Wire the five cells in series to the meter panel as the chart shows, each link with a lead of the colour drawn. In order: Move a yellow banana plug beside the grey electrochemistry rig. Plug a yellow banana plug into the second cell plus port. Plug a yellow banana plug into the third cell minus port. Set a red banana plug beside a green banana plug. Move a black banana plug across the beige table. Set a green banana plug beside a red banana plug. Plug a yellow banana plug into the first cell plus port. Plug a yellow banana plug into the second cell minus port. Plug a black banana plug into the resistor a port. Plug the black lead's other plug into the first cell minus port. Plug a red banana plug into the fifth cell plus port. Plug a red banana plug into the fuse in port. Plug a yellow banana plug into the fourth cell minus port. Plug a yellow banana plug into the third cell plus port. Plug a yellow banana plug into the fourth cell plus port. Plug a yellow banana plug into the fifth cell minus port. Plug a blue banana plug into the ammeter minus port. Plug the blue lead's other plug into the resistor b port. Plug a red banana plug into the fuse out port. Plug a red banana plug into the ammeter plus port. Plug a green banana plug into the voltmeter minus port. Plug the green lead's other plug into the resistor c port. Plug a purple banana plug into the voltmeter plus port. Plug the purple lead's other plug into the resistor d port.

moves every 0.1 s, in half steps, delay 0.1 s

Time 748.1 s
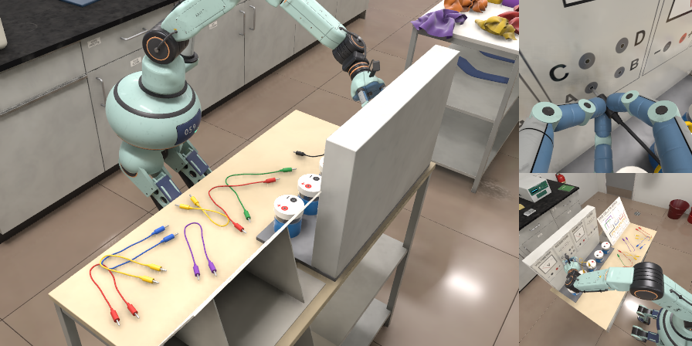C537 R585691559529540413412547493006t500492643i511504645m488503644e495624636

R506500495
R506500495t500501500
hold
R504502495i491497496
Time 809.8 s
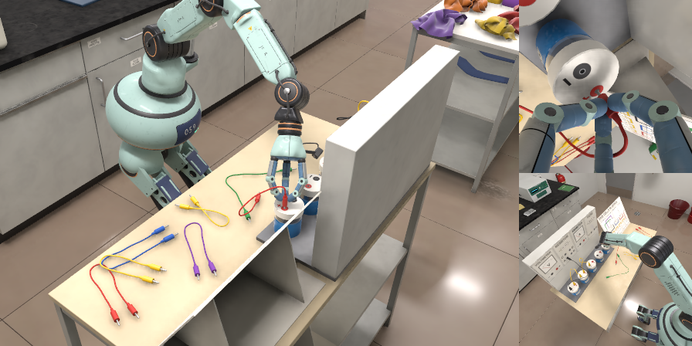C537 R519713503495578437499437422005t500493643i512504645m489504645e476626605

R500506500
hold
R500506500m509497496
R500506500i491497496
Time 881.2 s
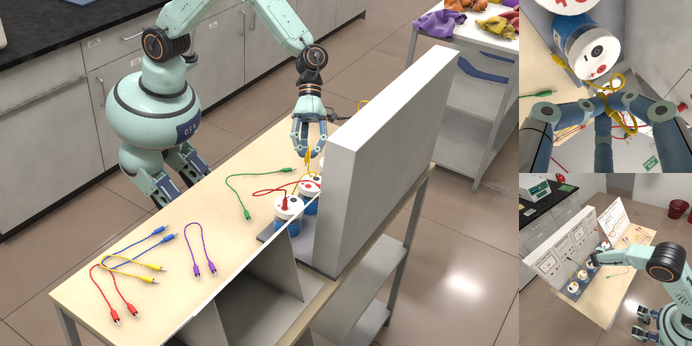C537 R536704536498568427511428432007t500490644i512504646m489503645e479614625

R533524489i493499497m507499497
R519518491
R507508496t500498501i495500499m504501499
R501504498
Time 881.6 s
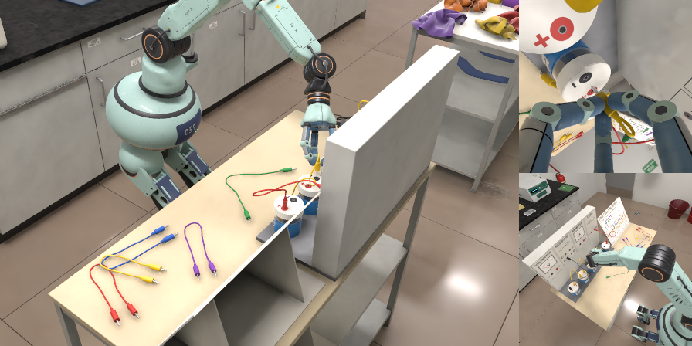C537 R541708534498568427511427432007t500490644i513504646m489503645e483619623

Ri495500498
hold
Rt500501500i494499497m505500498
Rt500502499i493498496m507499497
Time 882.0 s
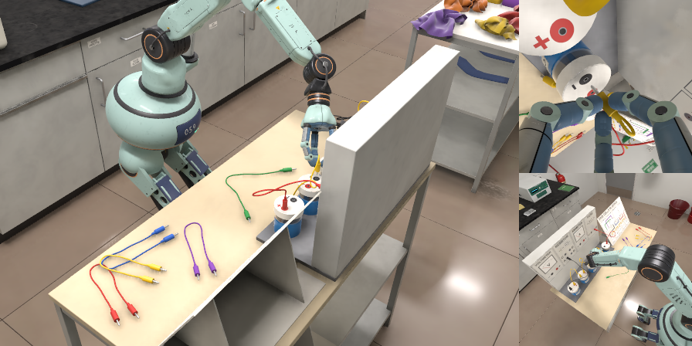C537 R541708534498568427511427432009t500488645i513505646m489504646e483619623

Rt500503499i492498496m508498497
Rt500501499i493498497m507499497
R499502502498500499500t500499500i495500498m505500498
R498504501497500497500t500499500i494499498m506500498
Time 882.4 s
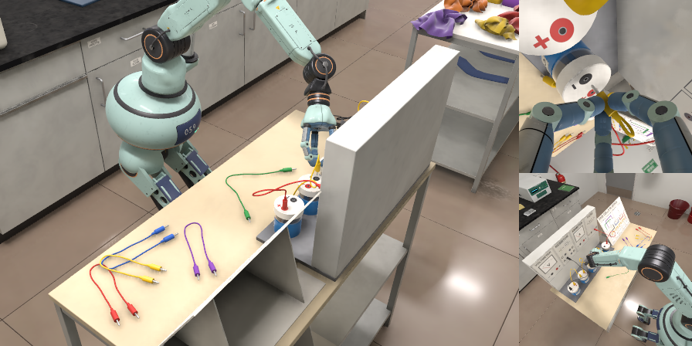C537 R541709534499568426511427433007t500490644i513505646m489503646e483619623

R498508501495500496500t500498501i495500498m504501499
R498512501492500498500
R499510502t500499500m505501498
Rt500501499i493498497m506500497
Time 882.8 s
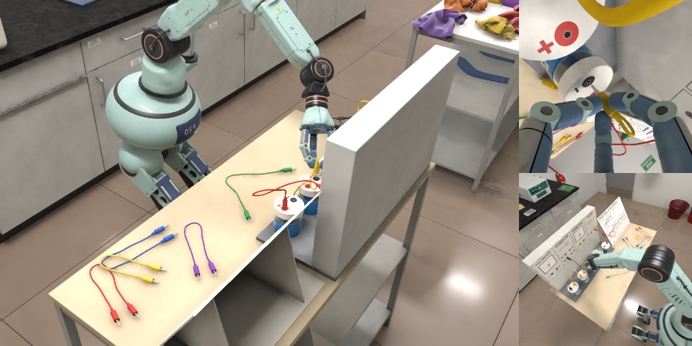C537 R541710534500565424510424436009t500488645i513505646m489504646e483619623

Rt500502499m507499497
Rm506499497
R500500500
hold
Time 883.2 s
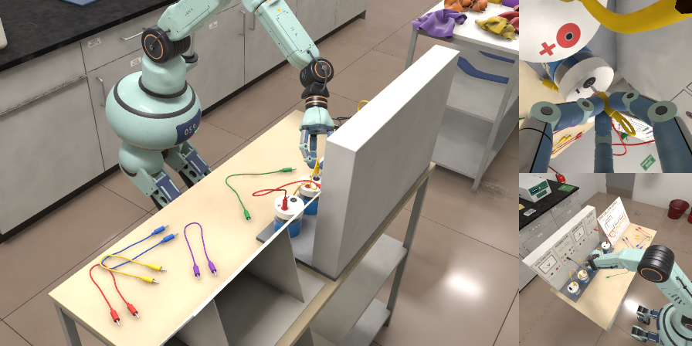C537 R541710534500565424510424436007t500490644i513505646m489503645e483619623

hold
Rt500499501i494499498m504501499
R501502498
hold
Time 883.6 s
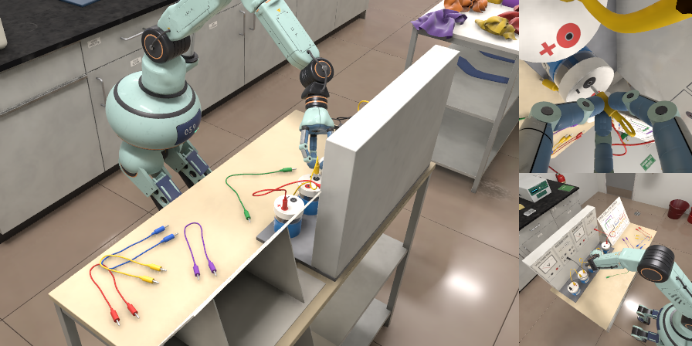C537 R541711534500565424510424436008t500489645i513505646m489503645e484619623

hold
hold
R502500501i495500498
R502502501
R501504502
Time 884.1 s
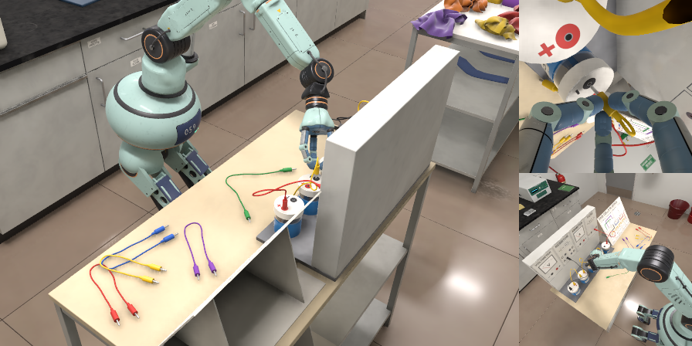C537 R541711534500565424510424436008t500489645i512505646m489504646e484619623

R501504502
R502504501i494499497m505500498
R500500500t500501499i493498496m507499497
hold
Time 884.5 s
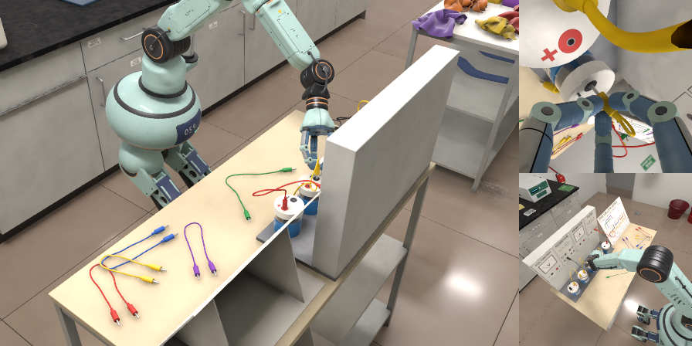C537 R541712534500565424510424436008t500489645i512505646m489504646e484620623

Ri493498497
hold
hold
Rt500499501i495499498m505500499
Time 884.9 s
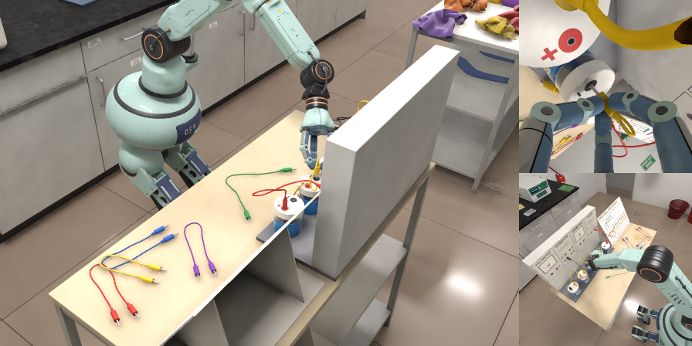C537 R541711534500565424510424436007t500490644i512505646m489503645e484620623

R500502500i495500498m504501499
R502504501
R502504501
R499504502i494499498m505500498
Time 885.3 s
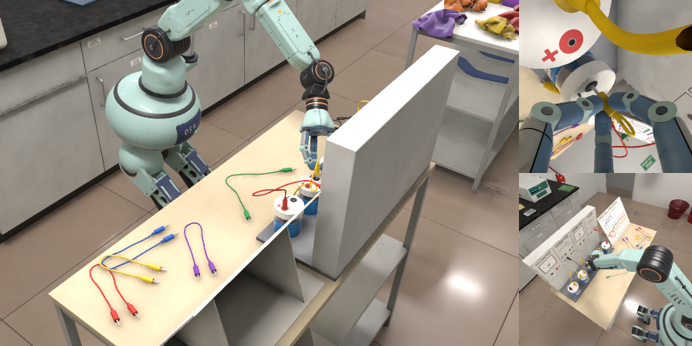C537 R541712534500565424510424436009t500489645i512505646m489504646e484620623

R498506501t500501499i493498497m507499497
R501498498
R502496499
hold
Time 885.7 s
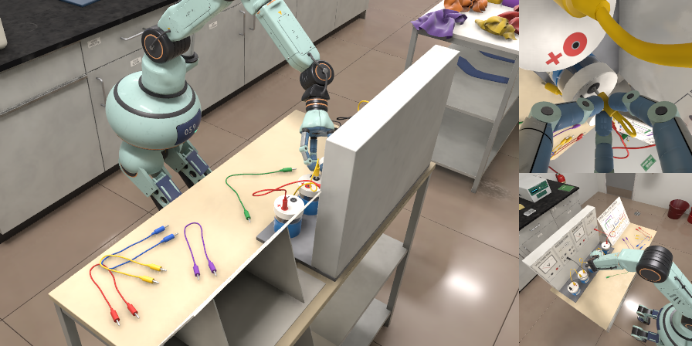C537 R541712534500565424510424436008t500490644i512505646m489504646e484620623

hold
hold
Rt500502499i491497496m508498496
R500502500i490497495m509497495
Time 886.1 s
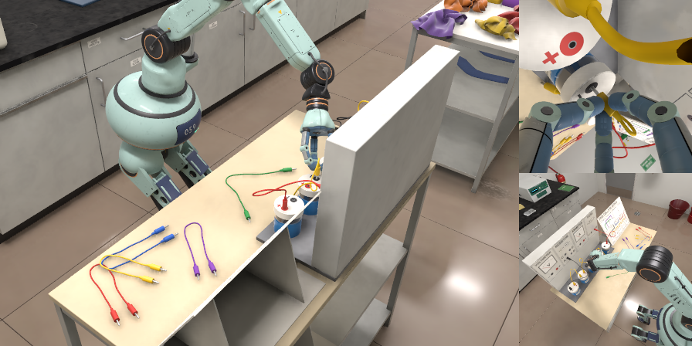C537 R541712534500565424510424436007t500490644i512505646m489504646e484620623

R500504500t500503499i489496495m510497495
R500506500t500501500i491498496m508498496
R502506501
R502506499
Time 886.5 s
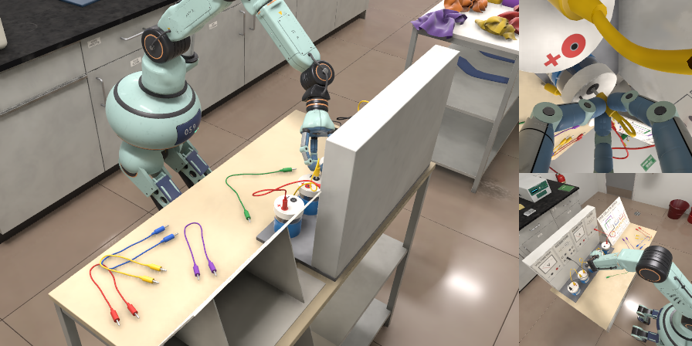C537 R541713534500565424510424436005t500492644i512504646m489503645e485620622

R500500500t500501499i490497495m510498495
hold
hold
R501500498
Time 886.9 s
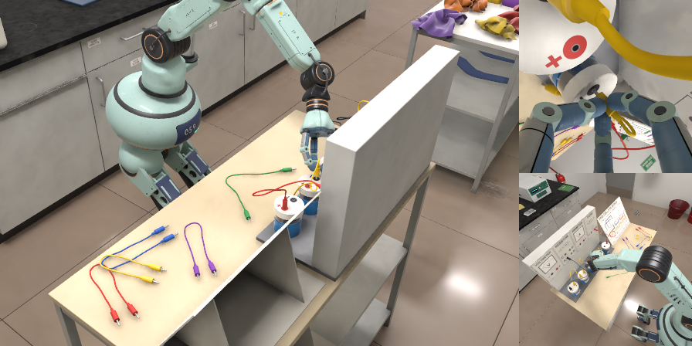C537 R541713534500565424510424436005t500492643i512504646m489503645e485620622

hold
hold
hold
hold
R500502500
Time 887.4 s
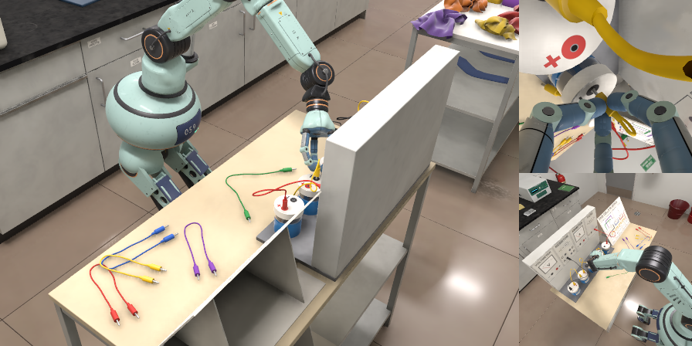C537 R541713534500565424510424436005t500492643i512504646m489503645e485620622

hold
R500504500
Ri489497494
R500504500
hold
R500506500
hold
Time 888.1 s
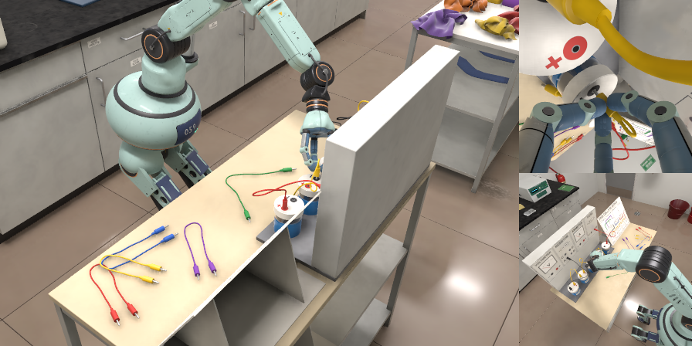C537 R541713534500564424510424436005t500492643i511504645m489503645e485621622

hold
hold
R499502498502496501500
R499500498506492500500i492498496m508498496
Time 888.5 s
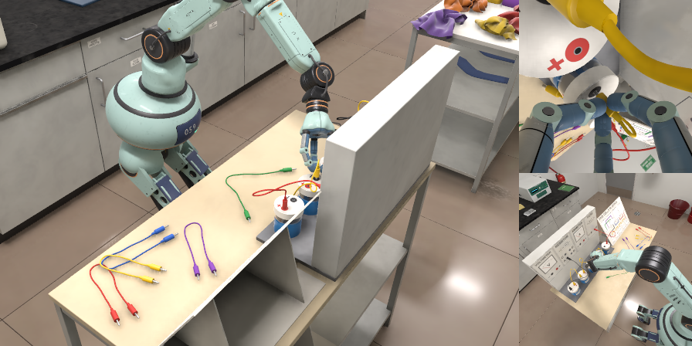C537 R541714534500565424510424436005t500492643i511504645m489503645e485620622

R497498497510488501500i497499499m503499499
R497498497514482502500t500499500i501501500m499501500
R497496497516478503500t500497500i503502500m497502500
R495494496516478503500t500495500i503502500m497502500
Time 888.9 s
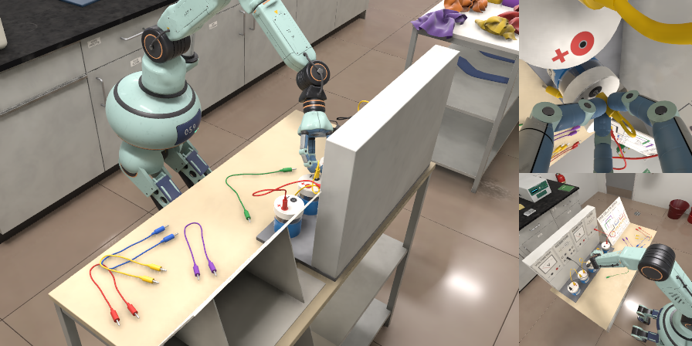C537 R541714534507571430518430431007t500492643i513505646m488503645e481617621

R495494496518476503500t500497500
R495496496518476503500t500498501m498502500
R497496495518476503500t500496502i501502500m498503501
R497498495517476505500t500495503i501503500m498504501
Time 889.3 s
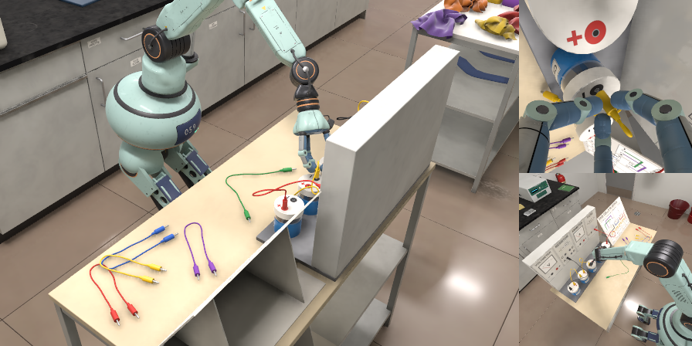C537 R540713533517579441532439427013t500488643i515506646m485505645e476615620

R497498495519478508500t500494502
R499498496518480510500t500496502i501502501m499503501
R502500494518478510500
R503500497518478510500
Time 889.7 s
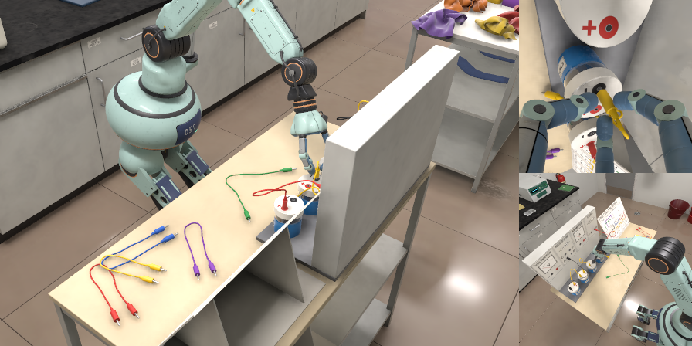C537 R540712533520587455547451426021t500482646i516509646m484509646e475617616

R504500495519480508500t500499500
R504502495517482507500
R502502494513486506500
R501502496507490504500
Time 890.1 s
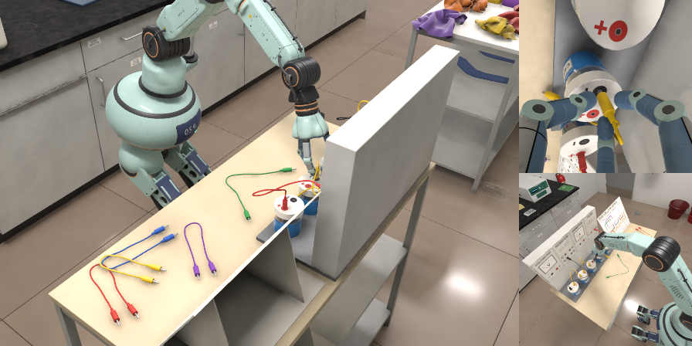C537 R541713532520593469560463429022t500481646i517509647m484510646e476621611

R501500498504494501500
hold
hold
R500504500i499499500m501500500
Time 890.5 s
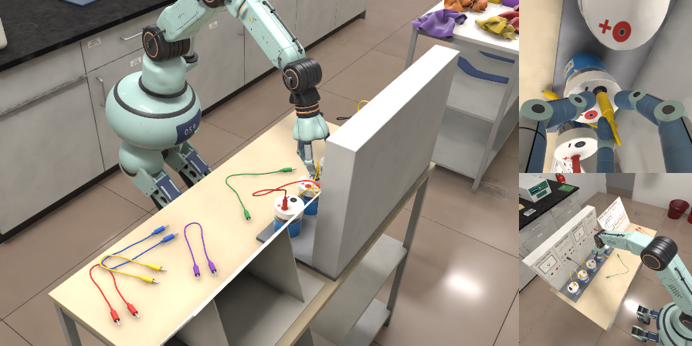C537 R541713532520594473563466430022t500480646i517509647m484510646e476621611

R501506498t500504498i494497497m505497497
R501506498t500504500i497498500m503498500
R501506498t500506498i492495496m508495496
Rt500512494i484491490m515491491
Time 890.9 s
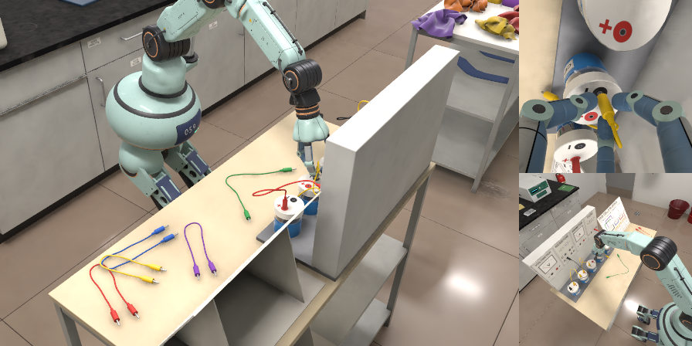C537 R541714532520594473563466430015t500484646i513507646m487508645e476622610

Rt500501500i498499500m501499500
Rt500504499i494497498m505498498
Rt500509496i487493493m512494494
Rt500516491i480489486m520489487
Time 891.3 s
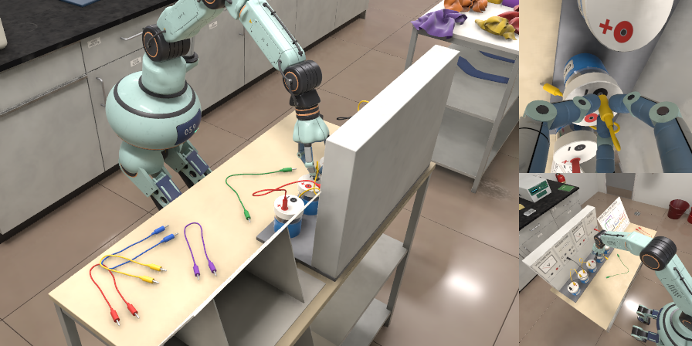C537 R541714532520594473563466430010t500486645i511506645m489506645e476622610

Rt500516491i480489486
Ri480489486m519489487
Rt500516492
Rt500516491i479488485m520489486
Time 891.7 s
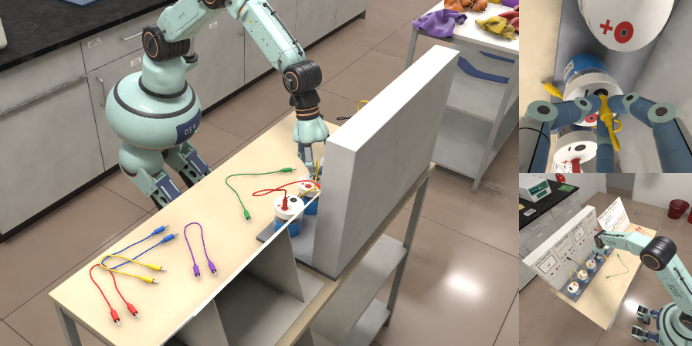C537 R541714532520594473563466430008t500487645i510505644m490505644e476622610

Rt500517491
Rm521488485
Ri478488484
R501502498t500517490
R501504498
hold
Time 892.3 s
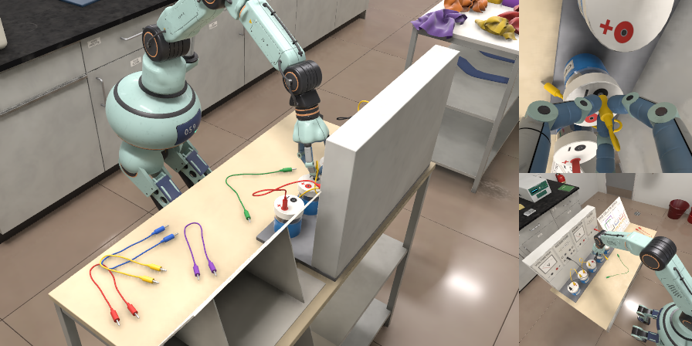C537 R541714532520594473563466430007t500487644i510505644m491505644e476622610

R500506500
R500510500
R500510500
R500512500
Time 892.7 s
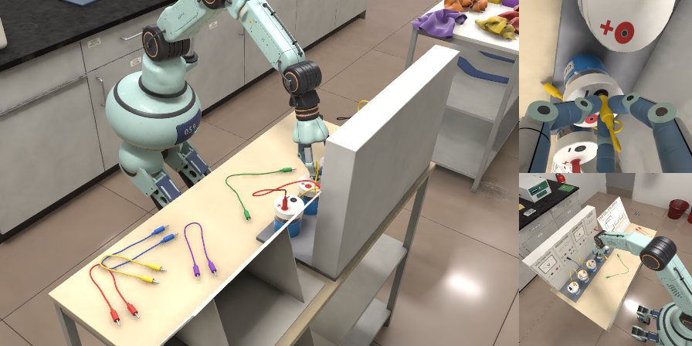C537 R541715532521594472563466430007t500487644i510506644m491506644e477622610

R500514500
R501514498
R501516498
R500516500
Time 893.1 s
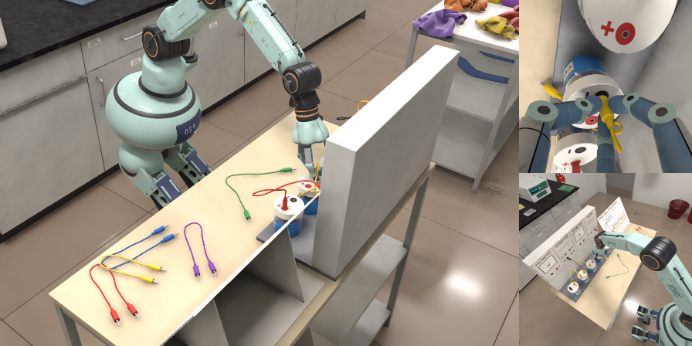C537 R541715532521594472563466430007t500488644i510506644m491506644e477622610

R500518500
R501518498
R501516498
hold
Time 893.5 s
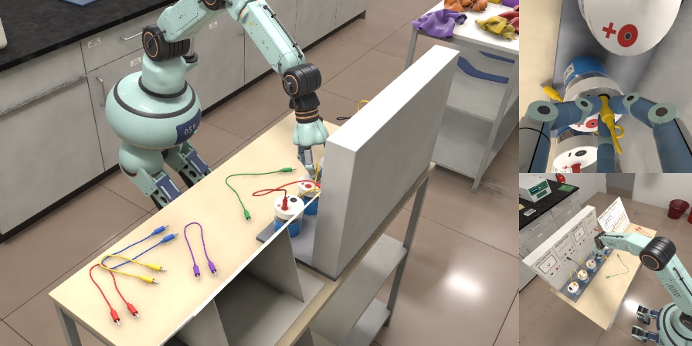C537 R541717532521594472563466430007t500488644i510506644m491506644e477623610

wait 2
R500512500
R500508500
R500506500
R499504502
hold
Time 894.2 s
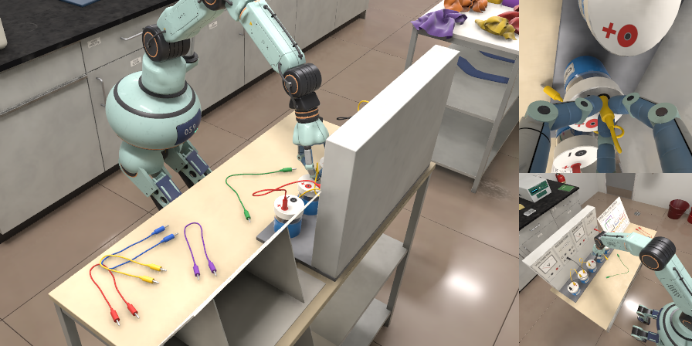C537 R541716532520594472563466430007t500488644i510506644m491506644e477622610

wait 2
R500502500
R499498502
R499496502
hold
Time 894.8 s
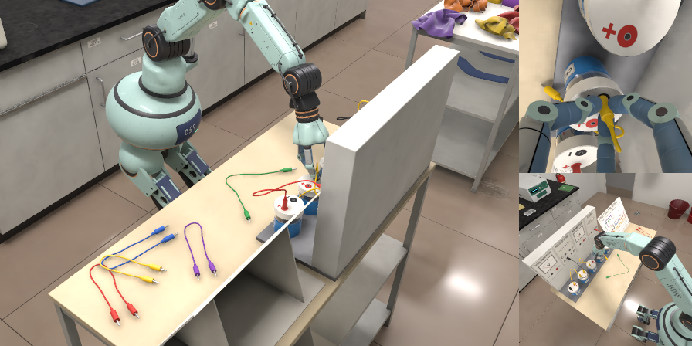C537 R541716532520594473563466430007t500487644i510506645m491506644e477622610

R500494500
hold
R498494501
R498492501
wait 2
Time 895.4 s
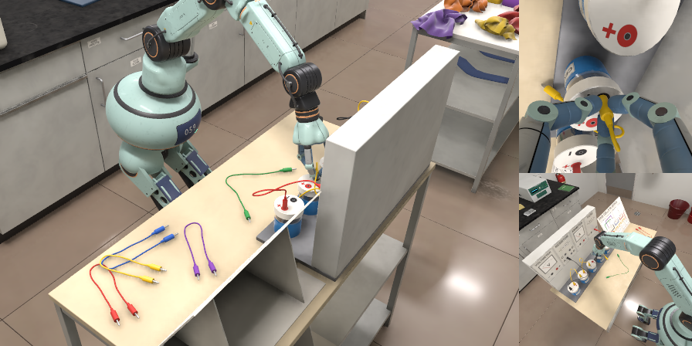C537 R541716532520594473563466430007t500487644i510505645m491505644e477622610

R499492502
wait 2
Rt500515492i480489486m518489487
Rt500506497i491495494m508495495
Rt500495501i504503500m495503501
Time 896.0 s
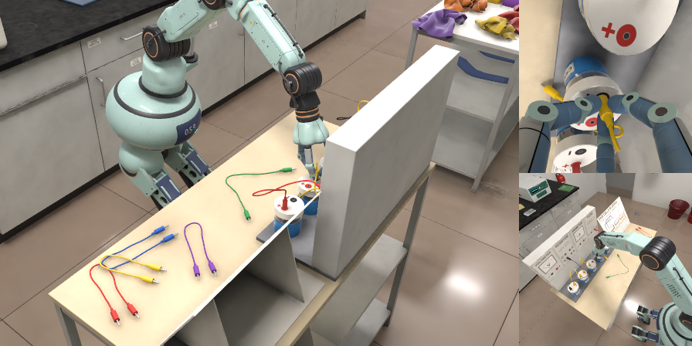C537 R541716532520594473563466430008t500487645i510505645m490505644e477622610

Rt500492502i509506502m491506502
Rt500491502i510506502m490506502
Rt500494501
Rt500498501i503502501m497502501
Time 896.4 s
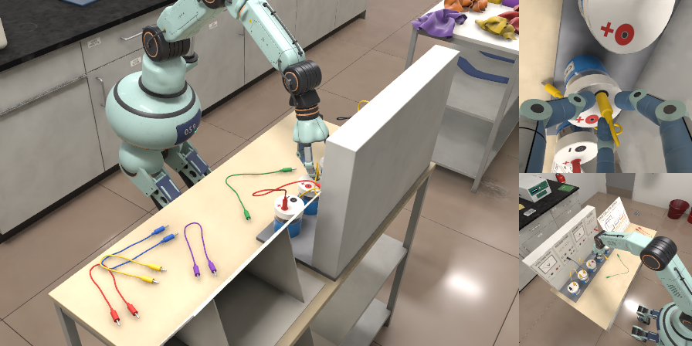C537 R541715532520594472563466430028t500478647i519511646m481511646e476622610

hold
Rt500501500i499500500
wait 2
R500490500
R499478504
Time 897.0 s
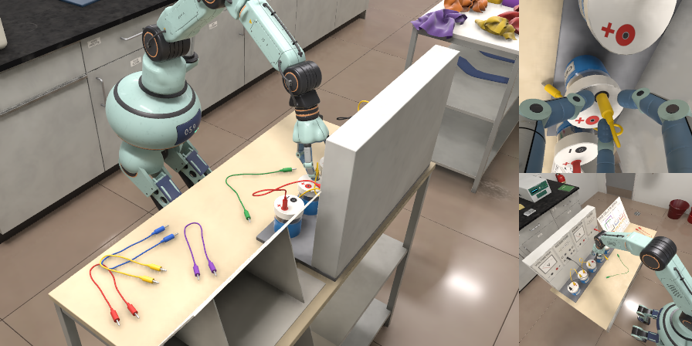C537 R541714532520594472563466430028t500478647i519511647m480511647e476622611

R493464508
R486456512500498500500
R473464515500488500500
R464480514502480501500
